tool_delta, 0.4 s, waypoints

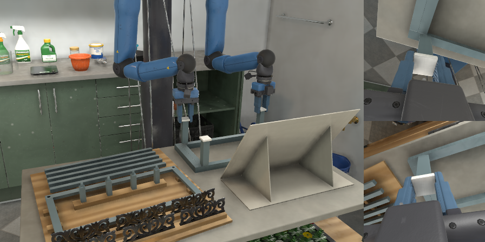R 22 509 1309, 0 100 0, 97 0 24, 33. L 355 510 1445, 1 100 -1, -87 0 -49, 33. Base. Camera 1492, 1 37 93, 100 -2 0

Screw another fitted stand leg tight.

R500499500500500500467 L499500495500500530467 B501500500
